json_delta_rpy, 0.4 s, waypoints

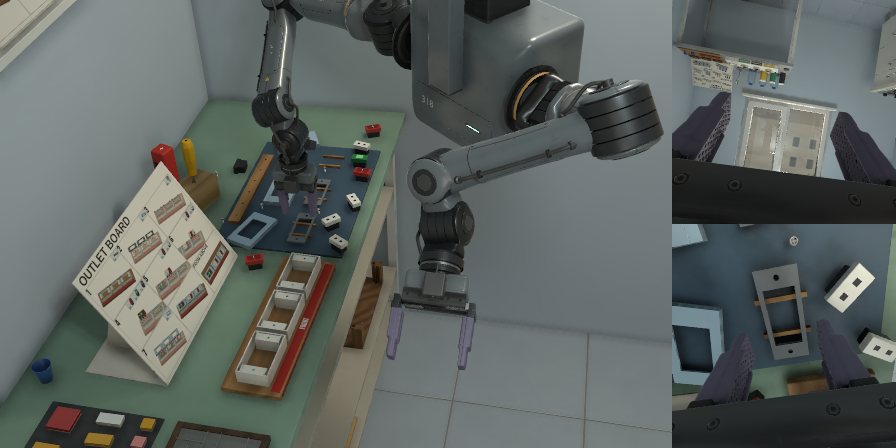R 239 -381 80, 0 0 -100, -66 75 0, 60. L 511 431 420, 66 56 -50, -64 77 0, 94. Base. Camera 1098 1145 1403, -42 -66 -62, -81 58 -7

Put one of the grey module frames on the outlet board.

{"right": {"position": {"x": -0.3, "y": -0.3, "z": -50.0}, "rotation": {"roll": -0.2, "pitch": 0.0, "yaw": -0.2}}, "left": {"position": {"x": 0.0, "y": -0.1, "z": -0.1}}}
